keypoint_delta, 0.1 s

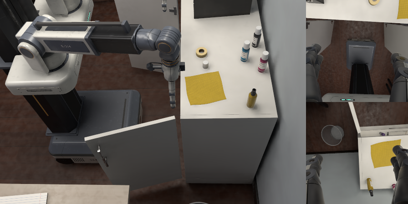R -37 977 706, 0 100 0, 5 0 100, 126, tips 0 -75 146, 12 74 147, -12 74 147. L -54 920 1143, 0 100 0, -5 0 -100, 126, tips 0 75 145, 12 -74 147, -12 -74 147. Camera 2014, -9 83 55, 99 11 0

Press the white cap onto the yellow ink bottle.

R500500500t500501500i500499500m500499500 L500500500
